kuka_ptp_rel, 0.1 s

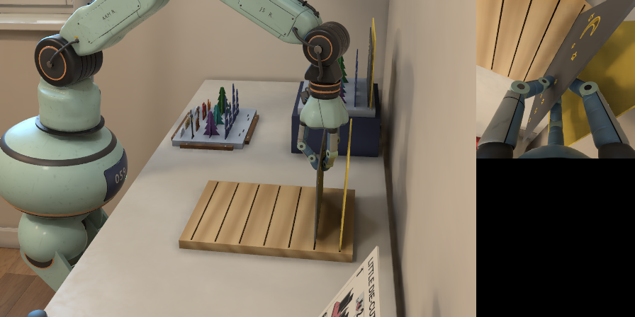R joints 16 42 68 2 63 -16, 586 -175 148, 0 -1 -100, 100 -2 0, 0, tips 0 -10 147, 7 4 146, -5 4 146. Torso joints 282. Base. Camera 629 -1349 712, -17 89 -43, 98 17 -3

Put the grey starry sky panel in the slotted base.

PTP_REL {A1 0.05, A2 -0.32, A3 -0.19, A4 0.00, A5 0.51, A6 -0.04}
GRIP(25.8)
SET_thumb({thumb_x 0.0, thumb_y 1.5, thumb_z -1.6})
SET_index({index_x -2.0, index_y -1.7, index_z -2.7})
SET_middle({middle_x 2.3, middle_y -1.2, middle_z -2.9})
